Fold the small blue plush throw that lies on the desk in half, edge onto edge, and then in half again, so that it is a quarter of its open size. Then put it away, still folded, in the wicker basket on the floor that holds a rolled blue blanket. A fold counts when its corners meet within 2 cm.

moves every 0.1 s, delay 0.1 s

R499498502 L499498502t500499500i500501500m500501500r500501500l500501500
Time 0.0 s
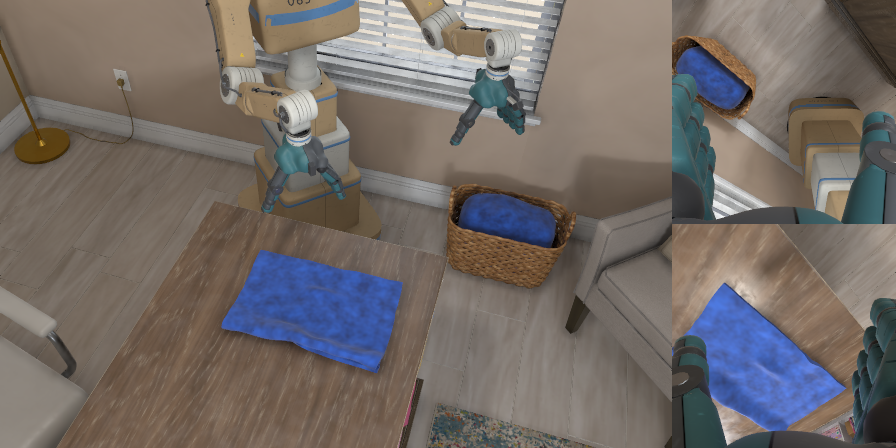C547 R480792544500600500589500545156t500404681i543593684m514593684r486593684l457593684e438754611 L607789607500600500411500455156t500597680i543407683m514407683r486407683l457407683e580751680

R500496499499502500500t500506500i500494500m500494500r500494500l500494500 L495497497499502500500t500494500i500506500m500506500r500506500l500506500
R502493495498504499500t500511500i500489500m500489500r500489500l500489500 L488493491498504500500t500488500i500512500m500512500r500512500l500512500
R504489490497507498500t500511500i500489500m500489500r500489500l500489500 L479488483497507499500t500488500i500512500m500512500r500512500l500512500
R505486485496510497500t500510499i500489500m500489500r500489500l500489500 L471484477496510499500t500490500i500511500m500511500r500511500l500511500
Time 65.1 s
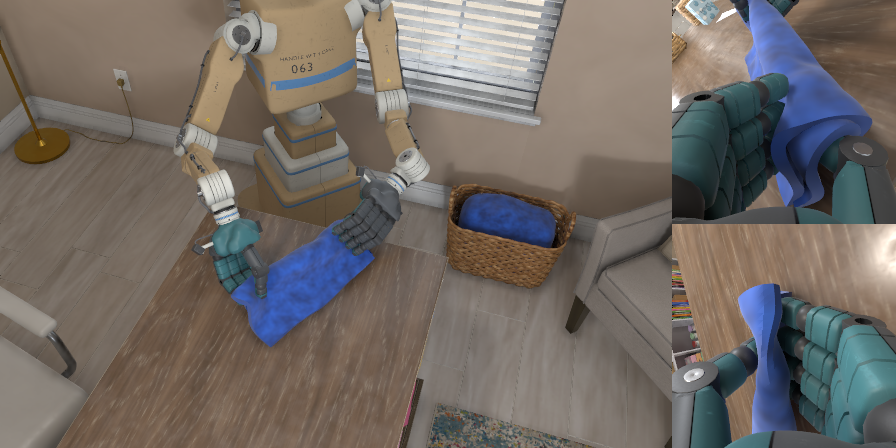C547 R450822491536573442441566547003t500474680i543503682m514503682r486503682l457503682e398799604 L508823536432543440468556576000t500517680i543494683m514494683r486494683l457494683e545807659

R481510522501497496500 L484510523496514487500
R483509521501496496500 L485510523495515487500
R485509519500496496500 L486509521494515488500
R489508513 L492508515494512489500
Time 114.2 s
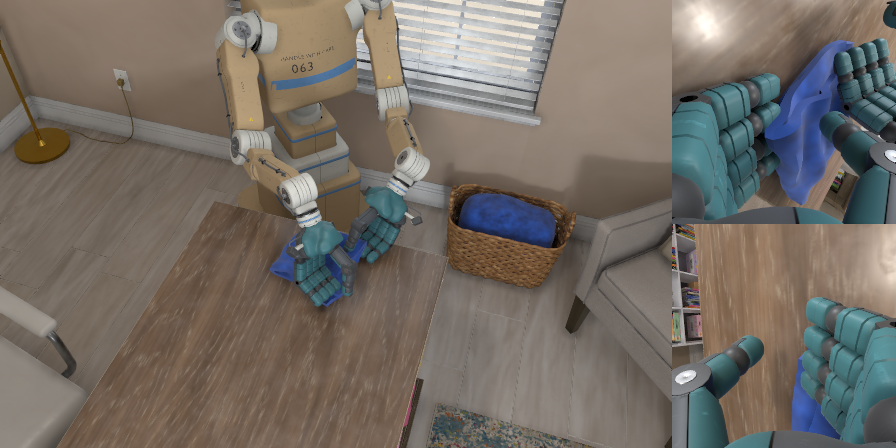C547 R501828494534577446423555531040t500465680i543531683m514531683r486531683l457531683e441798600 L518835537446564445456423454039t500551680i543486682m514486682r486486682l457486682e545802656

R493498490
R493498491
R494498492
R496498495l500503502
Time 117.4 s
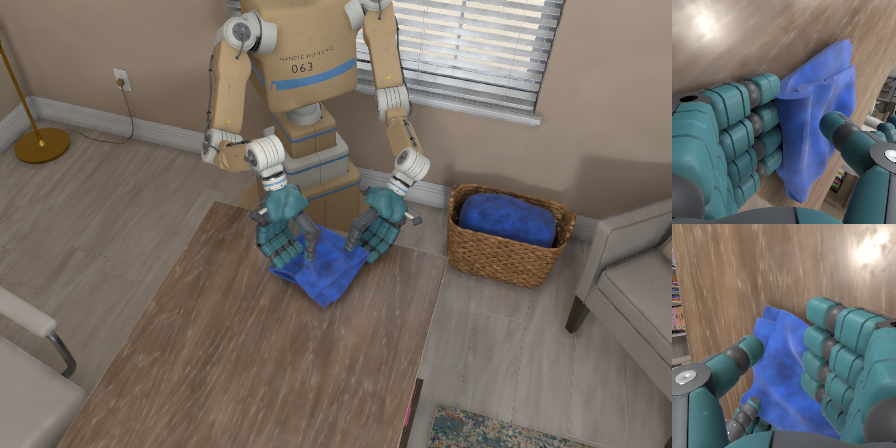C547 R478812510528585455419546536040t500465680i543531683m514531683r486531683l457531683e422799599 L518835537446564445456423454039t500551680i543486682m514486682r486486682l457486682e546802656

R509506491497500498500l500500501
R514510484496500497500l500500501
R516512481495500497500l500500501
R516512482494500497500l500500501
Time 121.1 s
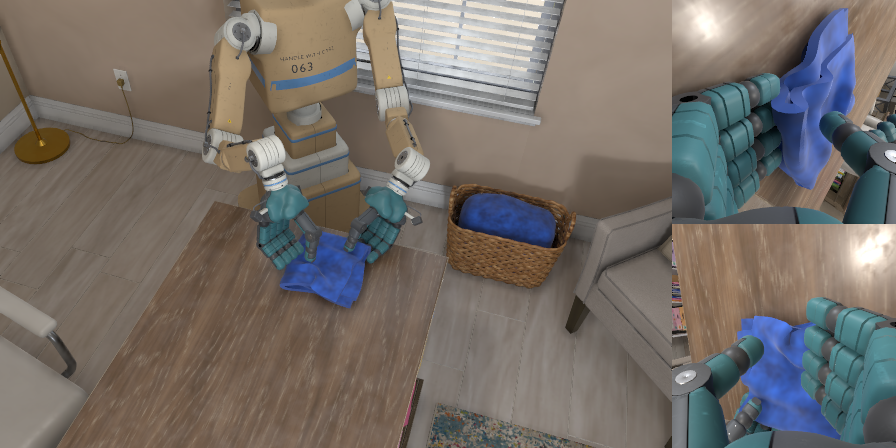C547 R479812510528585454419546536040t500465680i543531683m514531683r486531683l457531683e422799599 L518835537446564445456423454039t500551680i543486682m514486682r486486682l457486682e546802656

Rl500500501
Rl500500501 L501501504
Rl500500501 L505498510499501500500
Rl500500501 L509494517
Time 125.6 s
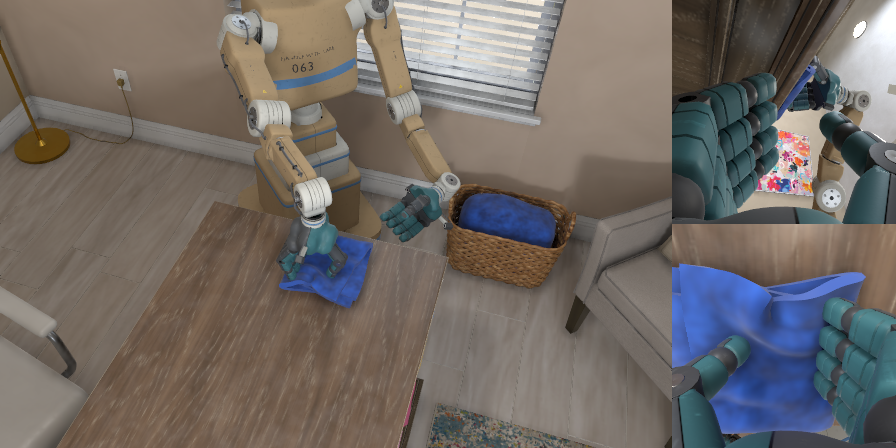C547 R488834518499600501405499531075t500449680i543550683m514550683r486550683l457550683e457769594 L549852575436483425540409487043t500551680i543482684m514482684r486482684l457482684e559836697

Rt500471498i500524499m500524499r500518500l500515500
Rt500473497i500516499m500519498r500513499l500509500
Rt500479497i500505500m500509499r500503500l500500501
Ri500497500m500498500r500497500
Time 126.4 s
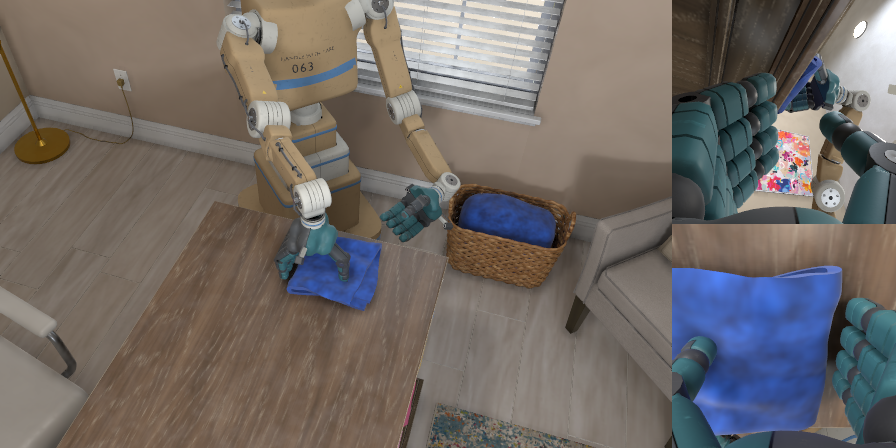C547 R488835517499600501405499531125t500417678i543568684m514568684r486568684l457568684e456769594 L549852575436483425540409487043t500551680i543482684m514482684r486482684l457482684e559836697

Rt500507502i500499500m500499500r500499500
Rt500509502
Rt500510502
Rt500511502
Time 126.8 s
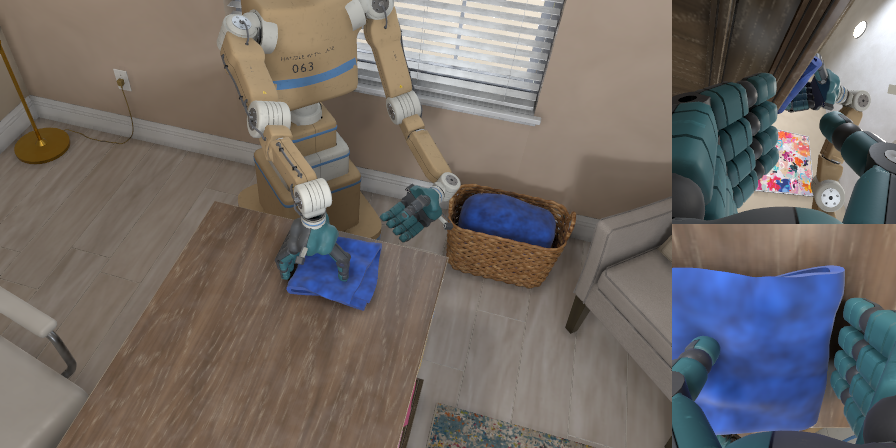C547 R489835517500600501405499531120t500422679i543567683m514567683r486567683l457567683e456769594 L549852575436483425540409487043t500551680i543482684m514482684r486482684l457482684e559836697

Rt500511502
Rt500511502
Rt500510501
Rt500509501
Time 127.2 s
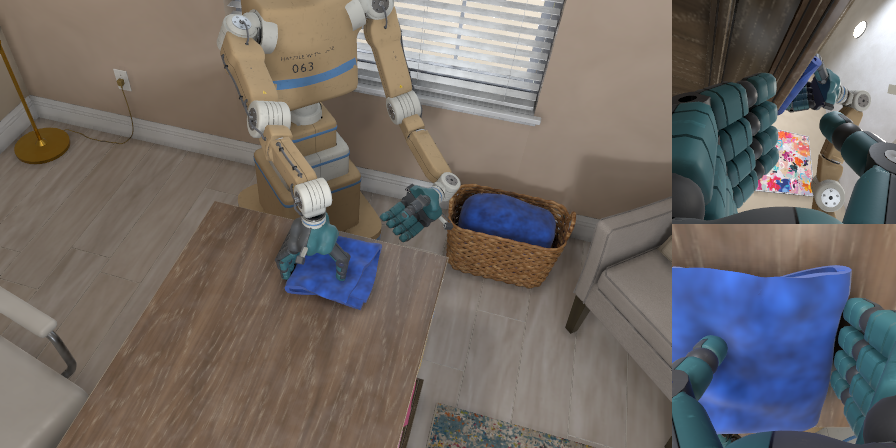C547 R489835517500600501405500531112t500429680i543567683m514567683r486567683l457567683e456769594 L549852575436483425540409487043t500551680i543482684m514482684r486482684l457482684e559836697

Rt500508501
hold
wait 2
R495496507t500506500i500495500m500495500r500495500l500495500
R495491507t500510500i500489500m500489500r500489500l500489500
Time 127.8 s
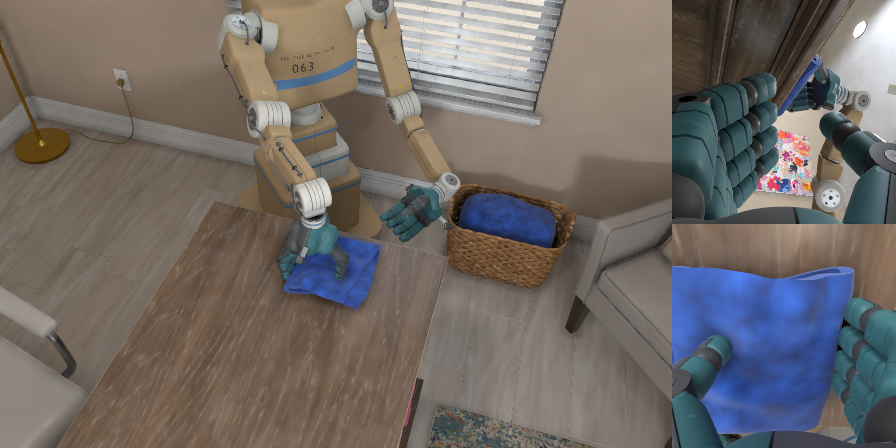C547 R489835517500600501405500531109t500432681i543567683m514567683r486567683l457567683e457769594 L549852575436483425540409487043t500551680i543482684m514482684r486482684l457482684e559836697

R496488508t500511500i500488500m500488500r500488500l500488500
R498487508500500501500t500511500i500488500m500488500r500488500l500488500
R503490510t500504500i500498500m500498500r500498500l500498500
R510494512t500515499i500494500m500494500r500494500l500494500
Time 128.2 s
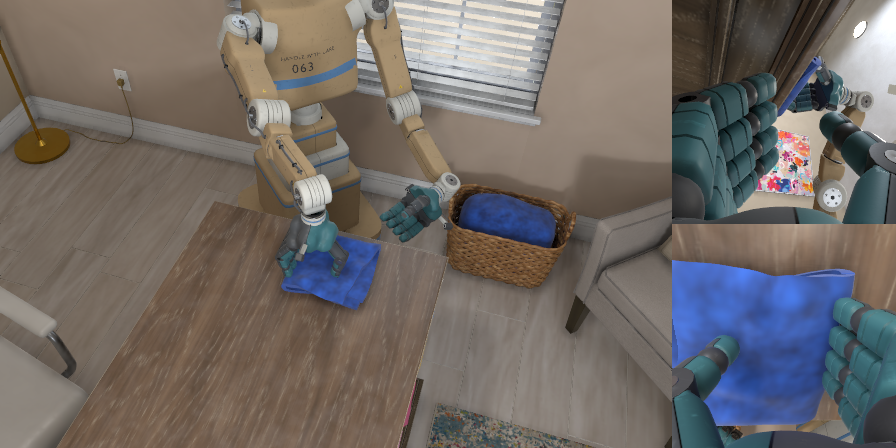C547 R488831517499600501405499531086t500442681i543554683m514554683r486554683l457554683e457766594 L549852575436483425540409487043t500551680i543482684m514482684r486482684l457482684e559836697

R513498514t500501500i500498500m500498500r500498500l500498500
R512497514t500503500
R510497513t500512499i500493500m500493500r500493500l500493500
R509498512t500499500i500498500m500498500r500498500l500498500
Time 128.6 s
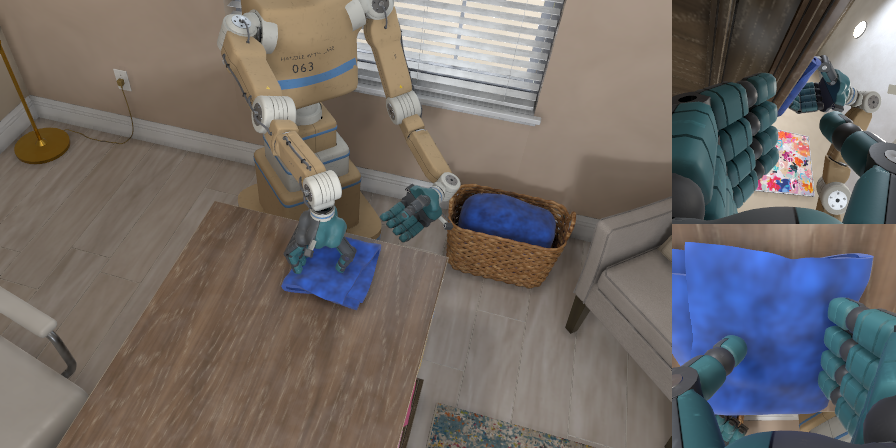C547 R495830520498600501405498531079t500447681i543552684m514552684r486552684l457552684e461766596 L549852575436483425540409487043t500551680i543482684m514482684r486482684l457482684e559836697

R507500512t500499500
R505502511t500495500
R502505509
R500507508
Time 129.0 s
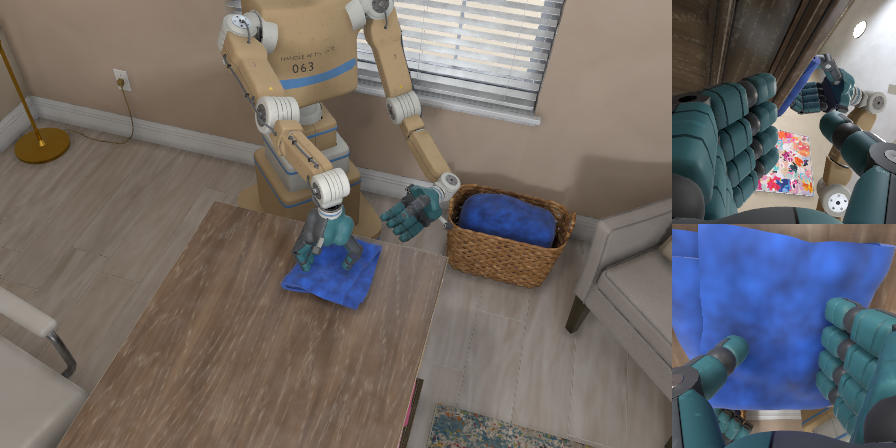C547 R499831522498600501405498531075t500448680i543550683m514550683r486550683l457550683e463767597 L549852575436483425540409487043t500551680i543482684m514482684r486482684l457482684e559836697

R498508507
R497508507
R497505507
hold
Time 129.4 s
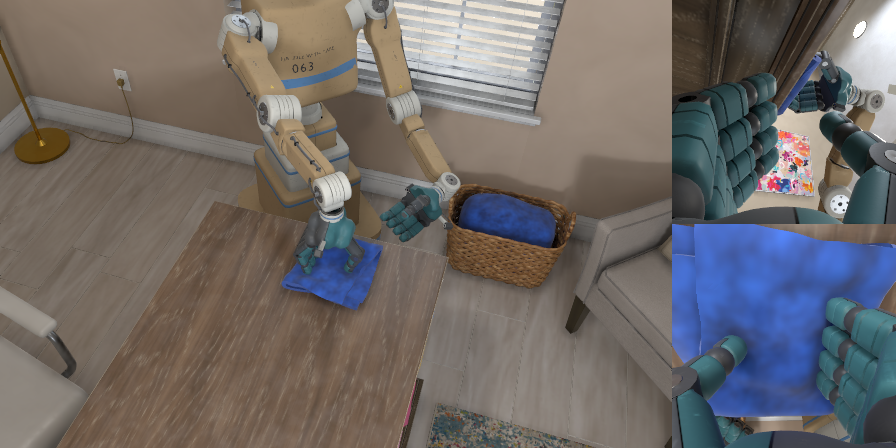C547 R499834522498600501405498531076t500448680i543550683m514550683r486550683l457550683e463766597 L549852575436483425540409487043t500551680i543482684m514482684r486482684l457482684e559836697

hold
R499504508500495500500
R502504510500489500500t500498500
R503504511500486500500
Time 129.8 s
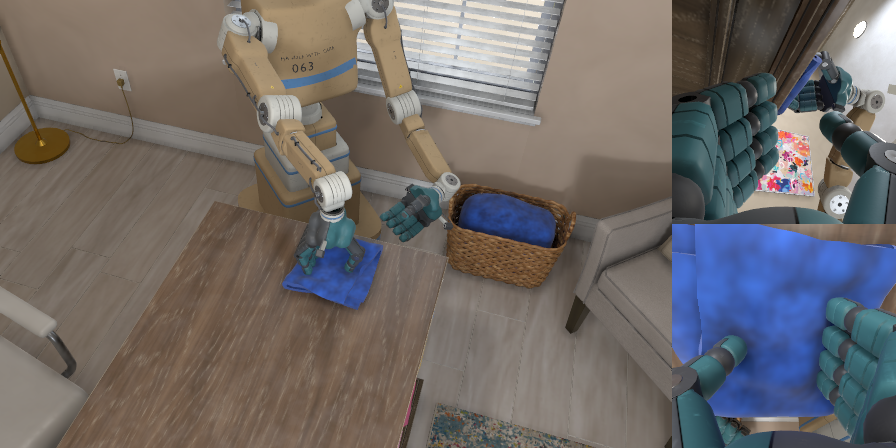C547 R500834523498600501403498524077t500448680i543550683m514550683r486550683l457550683e463768597 L549852575436483425540409487043t500551680i543482684m514482684r486482684l457482684e560836697

R504504511500485499500
R504504511501484499500
R504504510501484500500
R504504511501484500500
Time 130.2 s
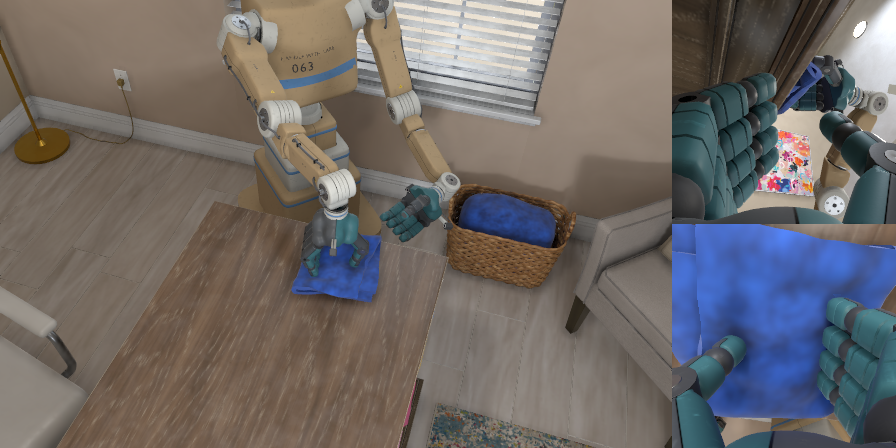C547 R502834524498600500400498502078t500447680i543550683m514550683r486550683l457550683e464771598 L549852575436483425540409487043t500551680i543482684m514482684r486482684l457482684e560836697

R504504511500484499500i500499500m500499500r500499500
R504504511500484499500
R504504511501484500500 L499498501
R504504511501484500500l500499500
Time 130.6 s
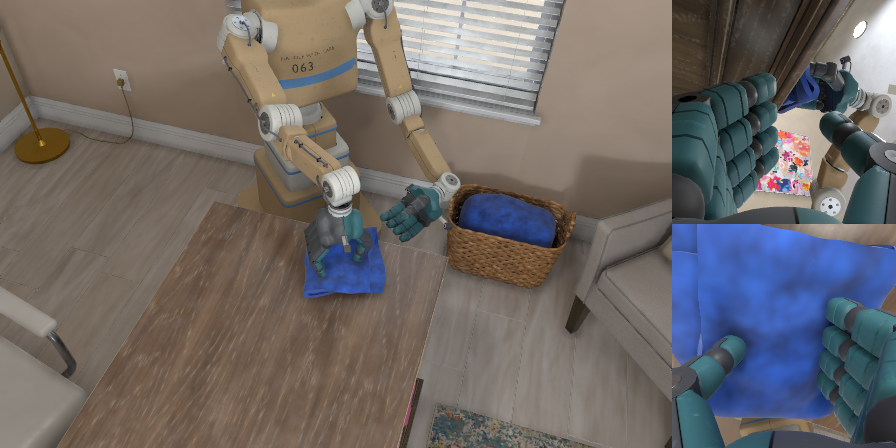C547 R505834526498600499402498479078t500447680i543550683m514550683r486550683l457550683e464775599 L549852575436483425540409487043t500551680i543482684m514482684r486482684l457482684e560836697

R504504511501484500500
R504504510501484500500
R504504510501484499500
R504504511501484499500
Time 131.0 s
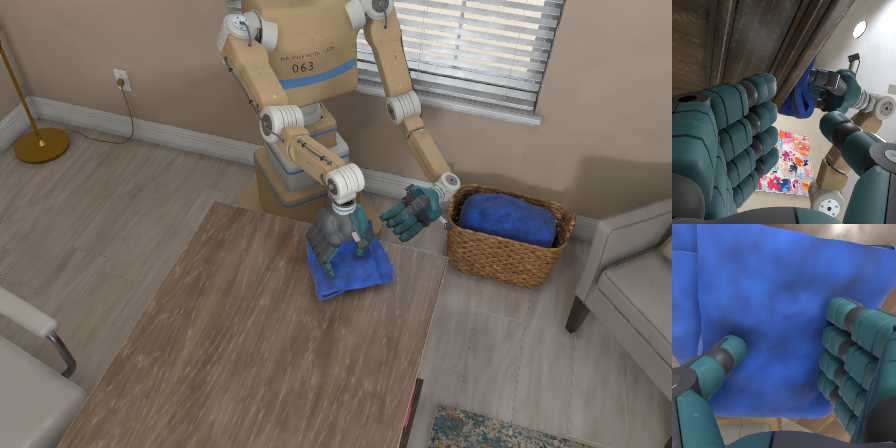C547 R507834528499600499410498457078t500447680i543550683m514550683r486550683l457550683e464778599 L549852575436483425540409487043t500551680i543482684m514482684r486482684l457482684e559836697

R504504511501484500500
R505504511501484500500
R504504510501484500500
R504504510501484500500
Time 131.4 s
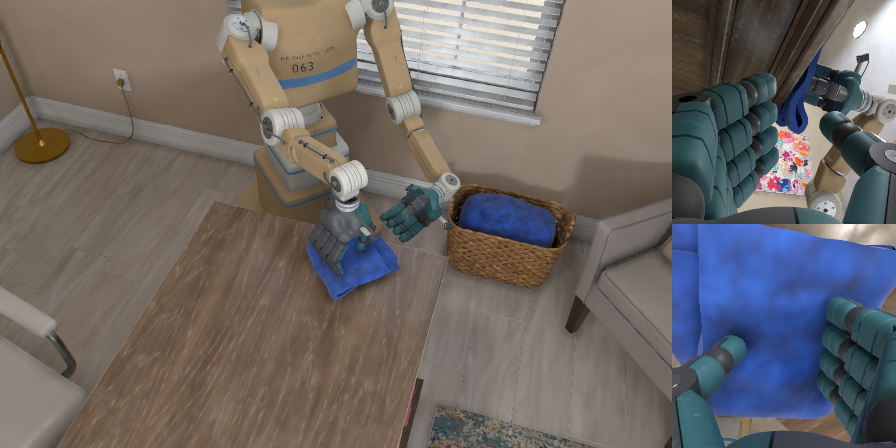C547 R510834531499600498422498438078t500447680i543550683m514550683r486550683l457550683e465781601 L549852575436483425540409487043t500551680i543482684m514482684r486482684l457482684e559836697

R504504510501484500500t500499501
R504504511501484500500i500498501m500498501r500498501
R504504511501484500500
R504504511501484500500
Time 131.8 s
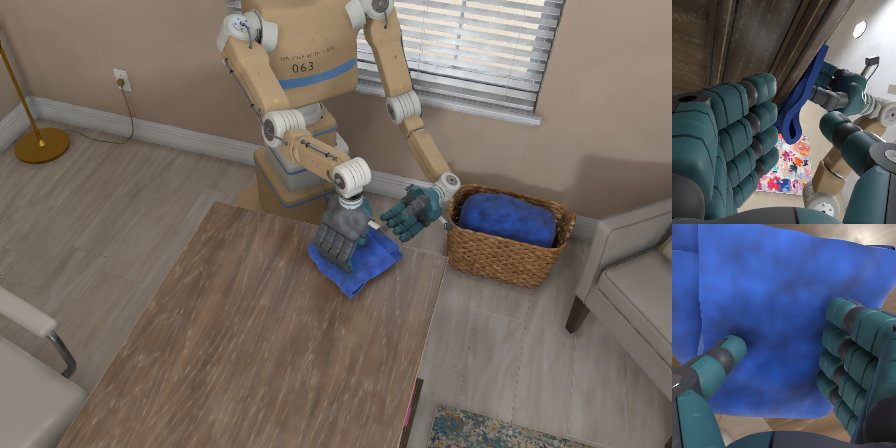C547 R512834533500600498438498421077t500447681i543550684m514550684r486550684l457550684e465783602 L549852575436483425540409487043t500551680i543482684m514482684r486482684l457482684e559836697

R503504511501484501500i500499500m500499500r500499500l500499500
R503504511501484501500
R503505511502484500500
R503504510502486500500t500498500
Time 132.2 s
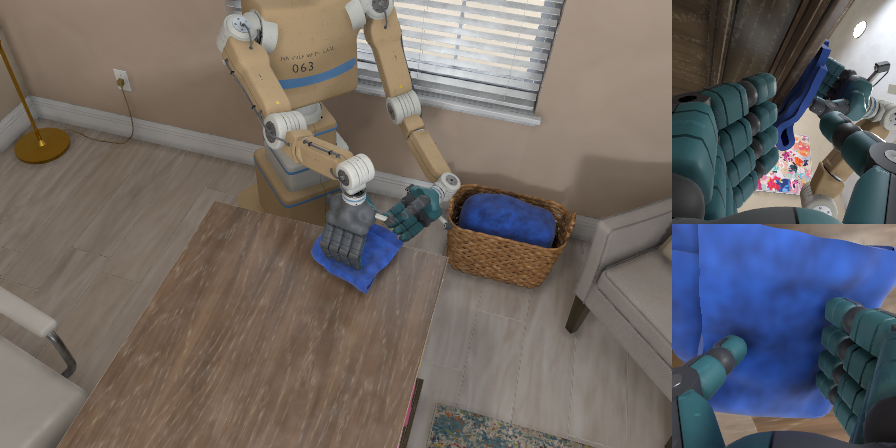C547 R514834536500600498458498409076t500447681i543549684m514549684r486549684l457549684e466786603 L549852575436483425540409487043t500551680i543482684m514482684r486482684l457482684e559836697

R502504509501488500500
R501504507501492500500
R499504505
hold
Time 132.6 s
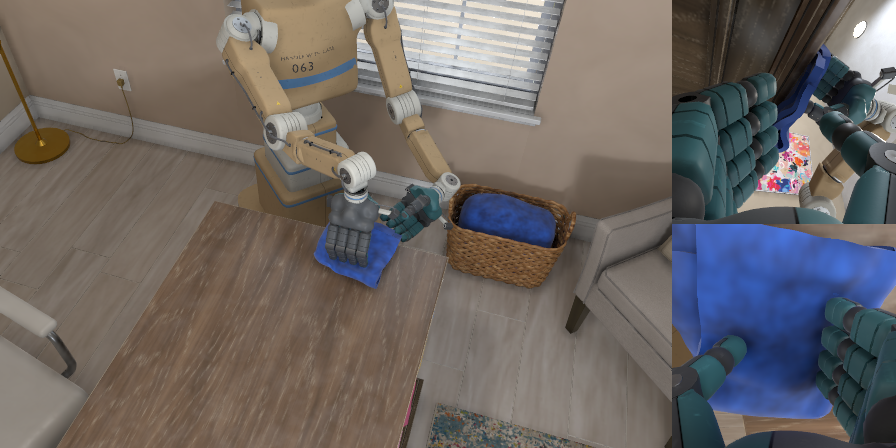C547 R515834537500600498468498405077t500447681i543549684m514549684r486549684l457549684e466787603 L549852575436483425540409487043t500551680i543482684m514482684r486482684l457482684e559836697

Rl500500499
Ri500500499m500500499r500500499 L500498501500499500500t500484500i500486500m500486500r500486500l500486500
Rt500499500l500501500 L500494497500497496500
Rt500499499 L500491494501495491500i500488499m500488499r500488499l500488499
L501487491501493487500
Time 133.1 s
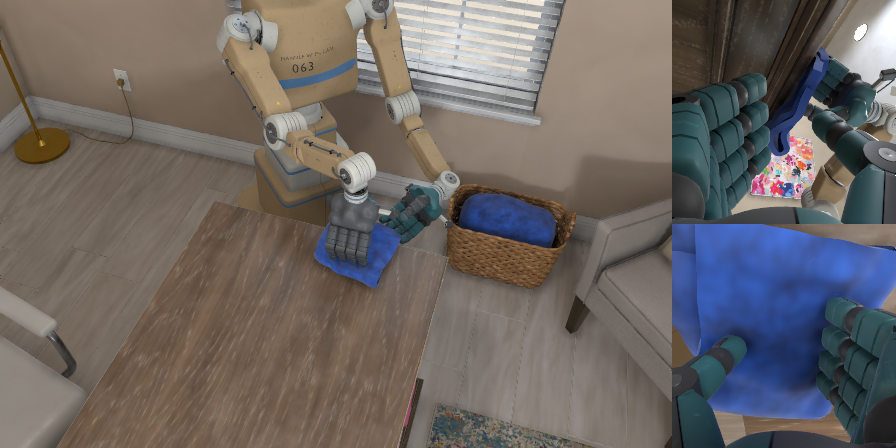C547 R515834538500600498468499405077t500447681i543550683m514550683r486550683l457550683e466787603 L549851573438487422534407488043t500539681i543470684m514470684r486470684l457470684e558837699

L502487490501491486500
Ri500500501m500500501r500500501 L502486490500491486500
L502486490500491486500
L502486490500491486500
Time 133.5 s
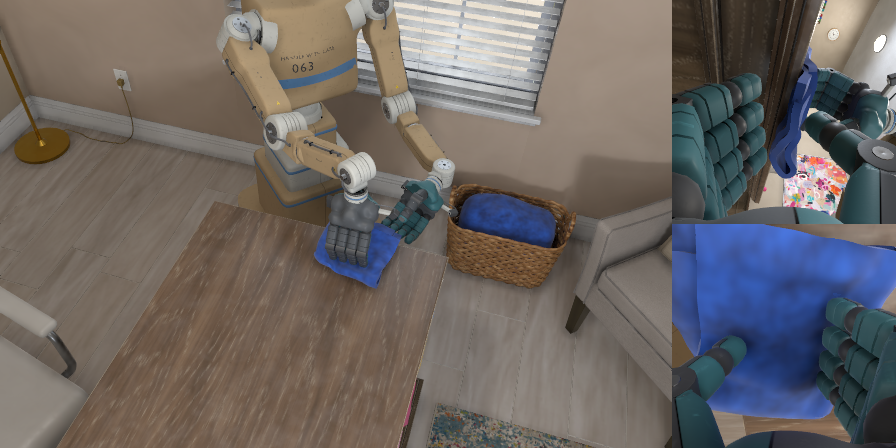C547 R515834538500600498468499405077t500447680i543550683m514550683r486550683l457550683e466787603 L551846568448501415515402490041t500536681i543468683m514468683r486468683l457468683e555840702

L502486490501491486500
L502488491501492488500
Rt500499501 L501490493500494490500
L500494496500496495500
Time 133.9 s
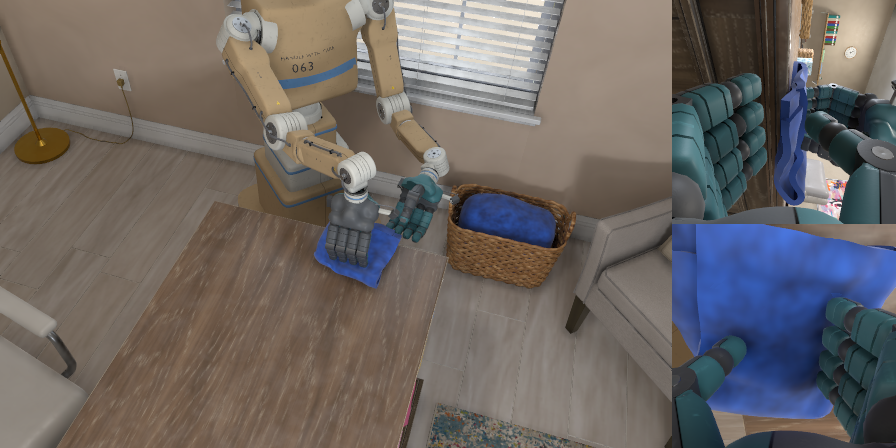C547 R515834538500600498468498405077t500447680i543550684m514550684r486550684l457550684e466787603 L552842564459510409497401490041t500535681i543468683m514468683r486468683l457468683e551841702

hold
L499498501
hold
L499498500
R499504505 L497499494499500500500
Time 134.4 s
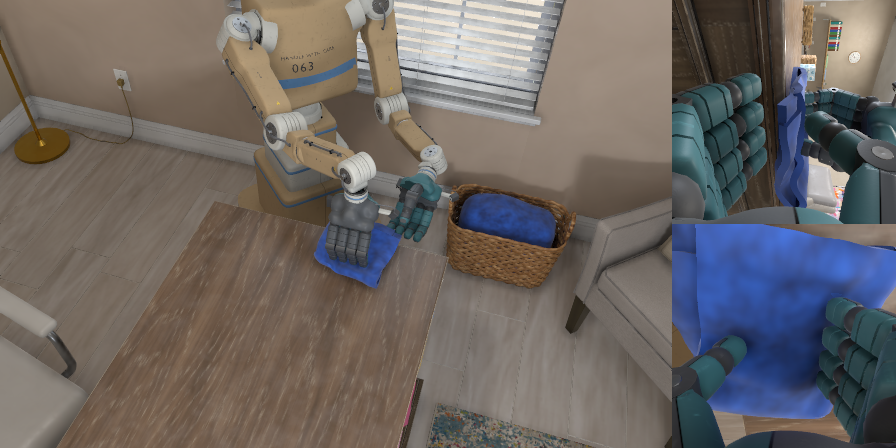C547 R515834538500600498468498405077t500447680i543550684m514550684r486550684l457550684e466787603 L552841563461511409496401490041t500535681i543468683m514468683r486468683l457468683e550841702

R499504506 L494500488
R499504507i500499500m500499500 L493501487499500500500
R500504508t500498500r500499499 L494501489499500500500
R500504508 L495500490499500500500
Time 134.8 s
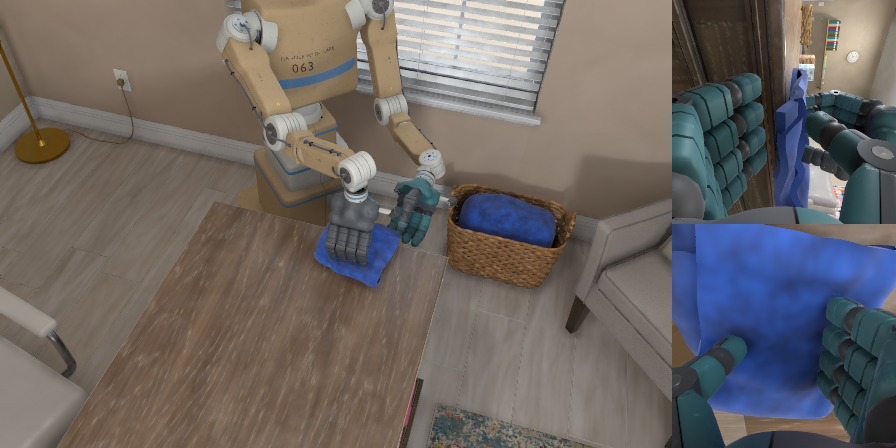C547 R515834538500600498468498405077t500447680i543550684m514550684r486550684l457550684e466788604 L550842558460509409496400492041t500535681i543468683m514468683r486468683l457468683e549839697

R500504507i500499499m500499499l500499499 L495500490
L495500490499500501500
L495500491
Ri500499500m500499500r500499500l500499500 L497499495
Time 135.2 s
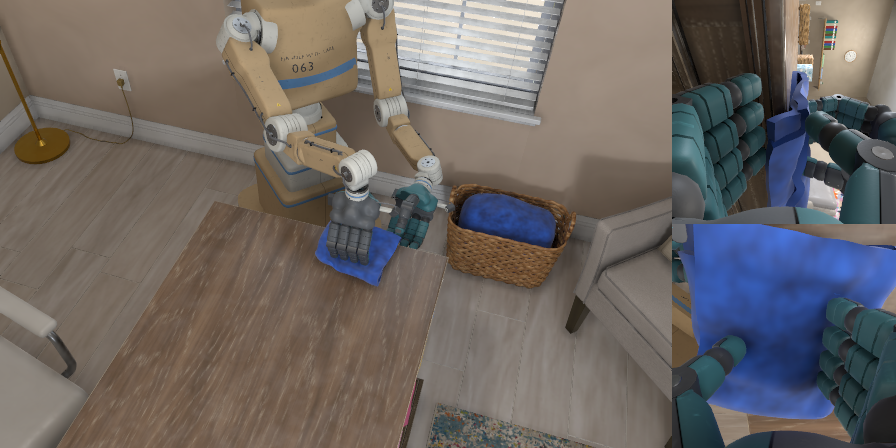C547 R516834539500600498469498405078t500446680i543550683m514550683r486550683l457550683e466789604 L548843553460507409498400493041t500535681i543468683m514468683r486468683l457468683e548837693

hold
hold
Ri500499501r500499501l500499501
Rt500499501m500499501
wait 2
R498504504t500501500i500498500m500498500 L500498500
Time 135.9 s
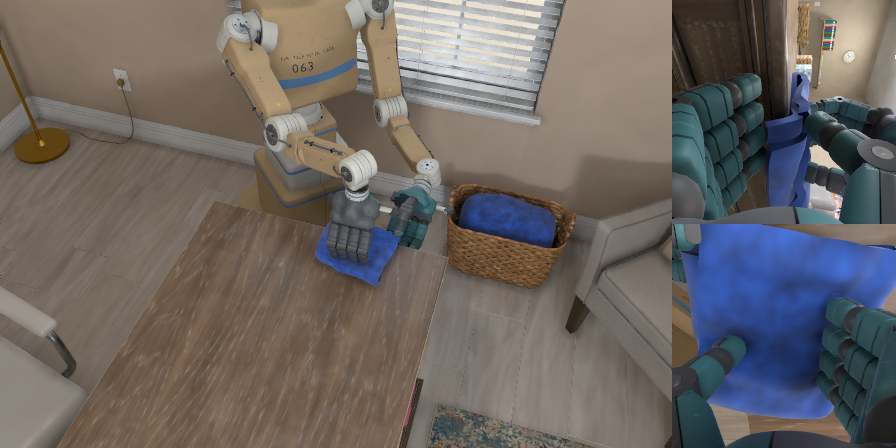C547 R516834539500600498469498405078t500446681i543550684m514550684r486550684l457550684e466789604 L547843552460507409497400493041t500535681i543468683m514468683r486468683l457468683e548837693

Rr500498500
hold
R498504504501500501500
hold
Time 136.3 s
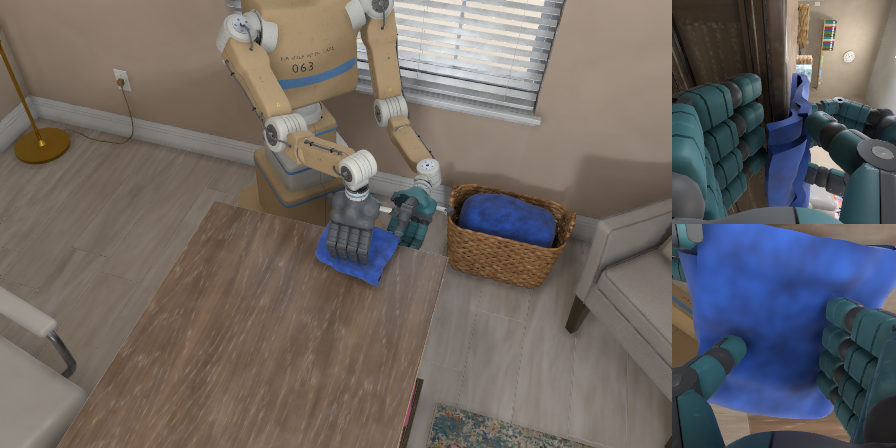C547 R516834540500600498468498405078t500447681i543550684m514550684r486550684l457550684e467789604 L547843552460507409497400493041t500535681i543468683m514468683r486468683l457468683e548837692

Rl500499500 Lt500494500i500504500m500504500r500504500l500504500
hold
Li500504500m500504500r500504500l500504500
Lt500494500i500504500m500504500r500504500l500504500
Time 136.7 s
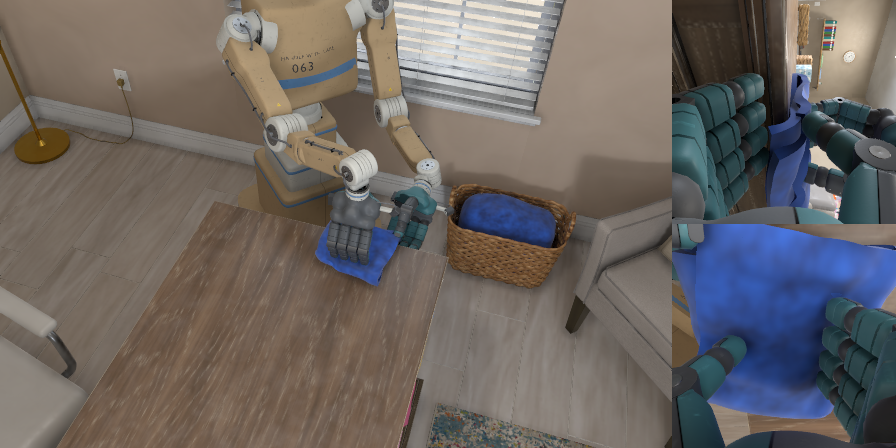C547 R516834540500600498468498405077t500447681i543550684m514550684r486550684l457550684e467789604 L547843552460507409497400493033t500531681i543472683m514472683r486472683l457472683e548837692

Lt500495500i500504500m500504500r500504500l500504500
Rt500500499 Lt500495500i500504500m500504500r500504500l500504500
Lt500495500i500504500m500504500r500504500l500504500
L499498501t500495500i500504500m500504500r500504500l500504500
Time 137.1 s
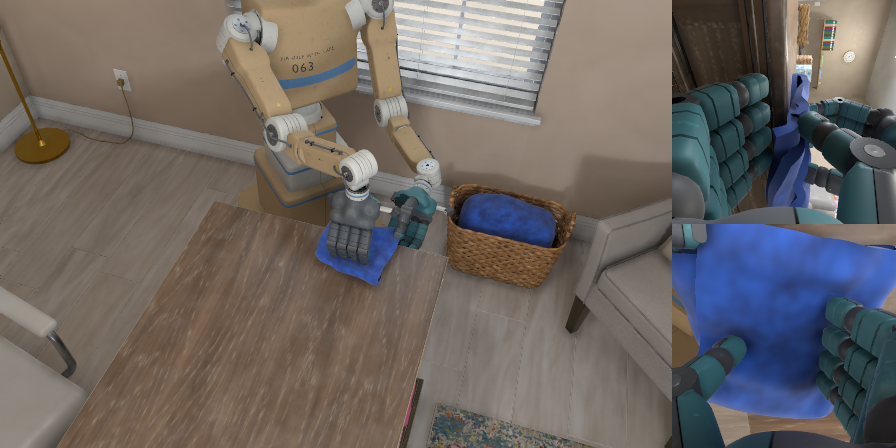C547 R516834540500600498468498405077t500447680i543550684m514550684r486550684l457550684e467789604 L547843552460507409497400493024t500526681i543476683m514476683r486476683l457476683e548837692

Rl500499500 Lt500495500i500504500m500504500r500504500l500504500
Lt500495500i500504500m500504500r500504500l500504500
Lt500495500i500504500m500504500r500504500l500504500
Rt500501501 Lt500495500i500504500m500504500r500504500l500504500
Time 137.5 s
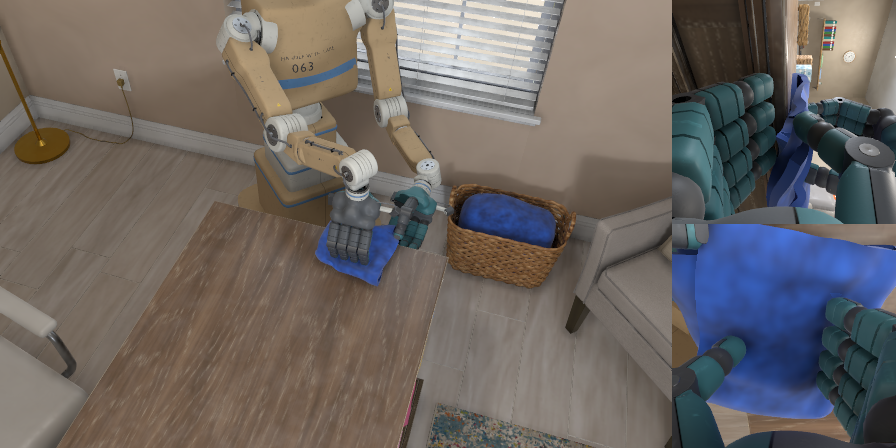C547 R516834540500600498468498405078t500446680i543550684m514550684r486550684l457550684e467789604 L547843552460507409497400493015t500521681i543481683m514481683r486481683l457481683e548837692

Lt500495500i500504500m500504500r500504500l500504500
Lt500494500i500504500m500504500r500504500l500504500
Lt500494500i500504500m500504500r500504500l500504500
Lt500494500i500504500m500504500r500504500l500504500
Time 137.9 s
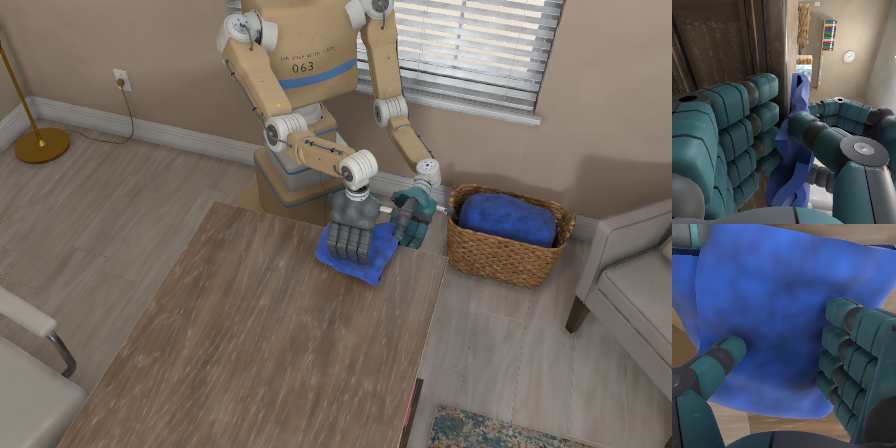C547 R516834540500600498468498405077t500447680i543550684m514550684r486550684l457550684e467789604 L547843552460507409497400493005t500516681i543485683m514485683r486485683l457485683e548837692

Lt500494499i500504500m500504500r500504500l500504500
Lt500494499i500504500m500504500r500504500l500504500
Lt500494500i500505500m500505500r500505500l500505500
Lt500497500i500505500m500505500r500505500l500505500
Lt500499500i500505500m500505500r500501500l500505500
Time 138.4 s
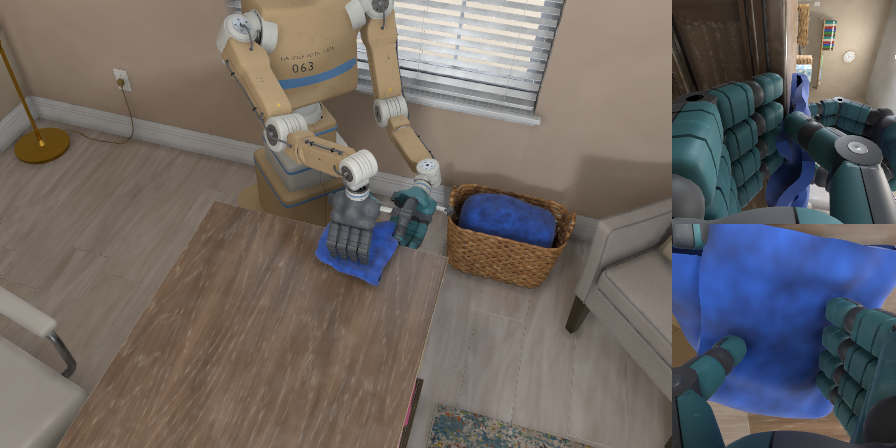C547 R516834540500600498468498405077t500447680i543550684m514550684r486550684l457550684e467789604 L547843552460507409497400493000t500513682i543490684m514490684r486490684l457490684e548837692

Li500506499m500506499r500500499l500506499
Lt500496498i500502499m500502499r500502499l500502499
Lt500487495i500505498m500505498r500505498l500505498
Lt500478490i500509496m500509496r500509496l500509496
Lt500472486i500512495m500512495r500512495l500512495
Rt500501500 Lt500474486
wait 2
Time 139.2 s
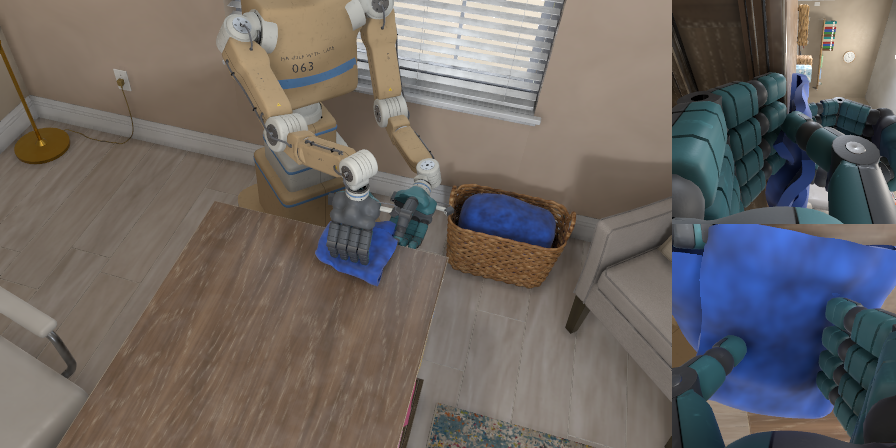C547 R516834540500600498468498405077t500447680i543550684m514550684r486550684l457550684e467789604 L547843552460507409497400493000t500511681i543492684m514492684r486492684l457492684e548837692

hold
R497494503497500493500t500503500i500497500m500497500r500497500l500497500
R496485504494500485500t500508500i500492500m500492500r500492500l500492500
R489474503491501481500t500502500i500499500m500499500r500499500l500499500
